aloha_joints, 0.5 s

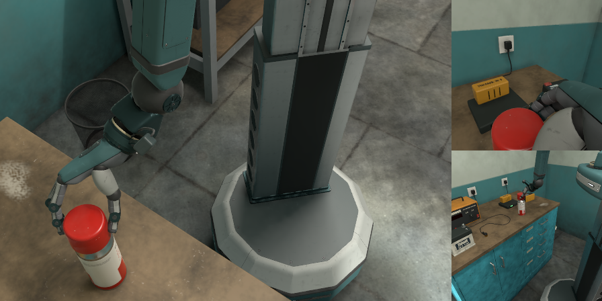R joints 60 72 96 -40 53, 401 -522 179, 62 -11 -78, -17 -99 0, 59, tips 16 10 124, 21 84 125, 4 83 125. Torso joints 980. Camera 795 -375 861, -59 10 -80, 18 98 0
[1.050, 1.264, 1.672, -0.698, 0.928, 0.61, 0.016, 0.010, 0.124, 0.021, 0.084, 0.125, 0.004, 0.083, 0.125, 0.980]

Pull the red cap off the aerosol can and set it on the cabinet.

[1.049, 1.182, 1.734, -0.676, 0.928, 0.46, 0.017, 0.030, 0.122, 0.021, 0.072, 0.124, 0.004, 0.075, 0.124, 0.980]
